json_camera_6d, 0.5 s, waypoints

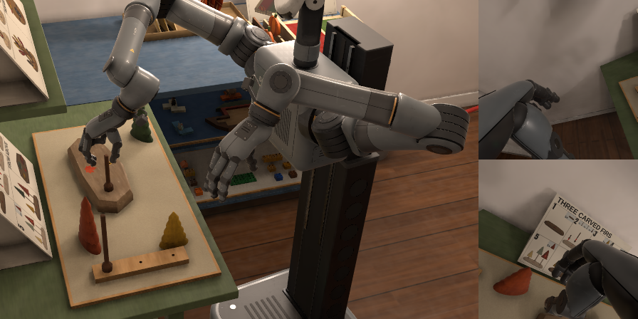R -342 -3 1743, -4 82 58, -99 5 -14, 31, tips 16 23 124, 26 71 125, 6 70 125, -13 40 67. L -14 37 1432, -5 81 59, 72 -38 58, 96, tips 17 13 122, 29 -106 123, 6 -107 125, -18 -107 121. Camera 1297, 5 -80 -59
{"right": {"position": [-0.342, -0.003, 1.743], "rotation": [0.142, 0.576, -0.805, -0.989, 0.045, -0.141], "gripper": 0.031, "thumb": [0.016, 0.023, 0.124], "index": [0.026, 0.071, 0.125], "middle": [0.006, 0.070, 0.125], "ring": [-0.013, 0.040, 0.067]}, "left": {"position": [-0.014, 0.037, 1.432], "rotation": [-0.690, -0.456, 0.562, 0.722, -0.379, 0.579], "gripper": 0.096, "thumb": [0.017, 0.013, 0.122], "index": [0.029, -0.106, 0.123], "middle": [0.006, -0.107, 0.125], "ring": [-0.018, -0.107, 0.121]}}

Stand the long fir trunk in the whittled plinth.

{"right": {"position": [-0.326, 0.067, 1.633], "rotation": [0.661, 0.468, -0.586, -0.749, 0.363, -0.555], "gripper": 0.031, "thumb": [0.016, 0.023, 0.124], "index": [0.025, 0.071, 0.125], "middle": [0.006, 0.071, 0.125], "ring": [-0.013, 0.041, 0.067]}, "left": {"position": [-0.014, 0.036, 1.433], "rotation": [-0.689, -0.457, 0.563, 0.723, -0.378, 0.578], "gripper": 0.096, "thumb": [0.017, 0.013, 0.122], "index": [0.029, -0.106, 0.123], "middle": [0.006, -0.107, 0.125], "ring": [-0.018, -0.107, 0.121]}}
